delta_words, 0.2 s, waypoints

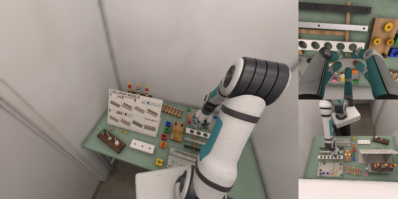R 351 741 471, -1 100 0, -38 -1 93, 33, tips 0 -25 147, 23 -8 147, 14 20 147, -14 20 146, -23 -8 147. Base. Camera 878, 0 72 70, 100 0 0

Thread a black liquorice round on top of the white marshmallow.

R right 54 down 8 away 9 cw 1 open 1t500500500i501500500m500500500r500500500l500500500 B500500500
